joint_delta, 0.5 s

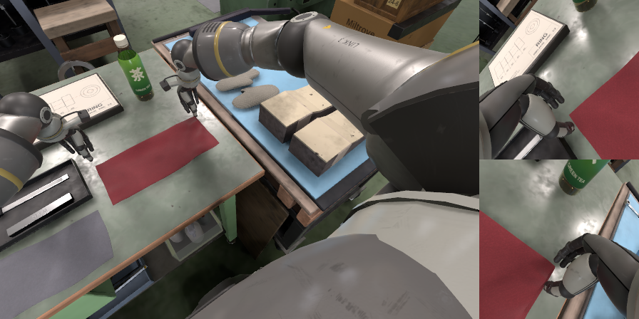R joints 86 30 -96 55 77 -55 31, 702 -224 783, -38 0 -93, 93 0 -38, 33, tips 13 17 105, 18 62 105, 3 62 105, -11 62 102, -23 64 91. L joints 71 17 -61 61 43 -71 34, 706 86 807, -29 1 -96, -95 8 29, 33, tips 13 -16 104, 18 -62 105, 3 -62 105, -11 -62 103, -23 -63 92. Torso joints 222. Camera 190 -41 1308, 44 -32 -84, -59 -81 0

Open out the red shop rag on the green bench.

R548601465677415540620499t500500500i500501500m500500500r500500500l500500500 L462612516645540615353501t500501500i501499500m500500500r500500500l500500500
